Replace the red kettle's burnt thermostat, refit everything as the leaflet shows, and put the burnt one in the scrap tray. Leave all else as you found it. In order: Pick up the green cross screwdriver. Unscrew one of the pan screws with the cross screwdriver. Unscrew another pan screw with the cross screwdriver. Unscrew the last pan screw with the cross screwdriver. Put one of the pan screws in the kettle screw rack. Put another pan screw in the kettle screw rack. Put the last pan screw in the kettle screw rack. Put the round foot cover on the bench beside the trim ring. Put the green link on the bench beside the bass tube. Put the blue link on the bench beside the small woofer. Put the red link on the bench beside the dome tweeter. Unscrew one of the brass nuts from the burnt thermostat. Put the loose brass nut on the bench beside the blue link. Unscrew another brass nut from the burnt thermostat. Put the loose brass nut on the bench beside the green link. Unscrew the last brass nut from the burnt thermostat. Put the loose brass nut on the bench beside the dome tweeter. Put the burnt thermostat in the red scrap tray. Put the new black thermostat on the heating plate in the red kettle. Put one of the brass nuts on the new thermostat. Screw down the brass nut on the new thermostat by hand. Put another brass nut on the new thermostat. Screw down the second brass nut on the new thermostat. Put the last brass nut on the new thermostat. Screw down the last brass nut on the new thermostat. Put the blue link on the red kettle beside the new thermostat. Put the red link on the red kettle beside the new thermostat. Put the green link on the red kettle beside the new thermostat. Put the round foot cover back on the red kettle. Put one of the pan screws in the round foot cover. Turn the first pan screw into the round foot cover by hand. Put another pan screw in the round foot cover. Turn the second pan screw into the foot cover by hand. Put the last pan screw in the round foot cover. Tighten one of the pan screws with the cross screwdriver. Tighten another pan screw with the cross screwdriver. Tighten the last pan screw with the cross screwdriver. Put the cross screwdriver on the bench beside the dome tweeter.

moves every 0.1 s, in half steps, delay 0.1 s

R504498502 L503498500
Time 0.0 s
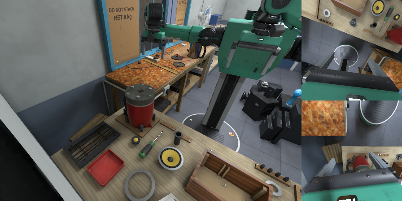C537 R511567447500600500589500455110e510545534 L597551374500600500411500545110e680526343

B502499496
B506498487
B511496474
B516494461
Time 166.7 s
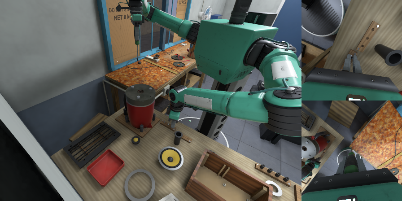C537 R486550470500600500477500597029e501523557 L542641382500600500485500401008e593549314

L499500498500444500500
L502500499500488500500
L503500498500538500500e495492504
L504500499500578500500
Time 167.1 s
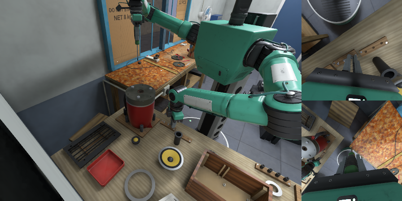C537 R486549470500600500477500597029e501522557 L541641382500600500513500401008e593550313

L504500499501594502500
L506498501501596502500e493484503
L504498502500596500500
L500498503500596500500
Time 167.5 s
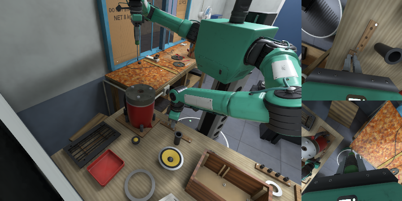C537 R486550470500600500477500597029e501522557 L542641382500600500445500416008e592546314

L498498501500594500500
L502498499500588500500e493482503
Re498500497 L502498499500556500500
hold
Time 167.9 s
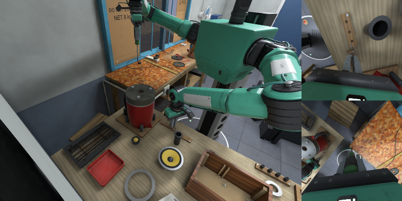C537 R486549470500600500477500597029e501521557 L542641382500600500405500468008e591544315

hold
L502498499
hold
hold
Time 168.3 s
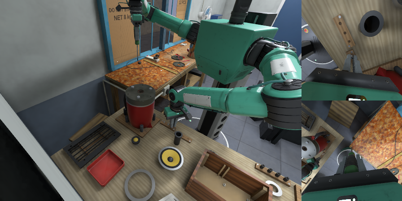C537 R486549470500600500477500597029e501522557 L542641382500600500404500471008e591544315

L503500500
L503504500
L503498500
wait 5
L502498499500494500500
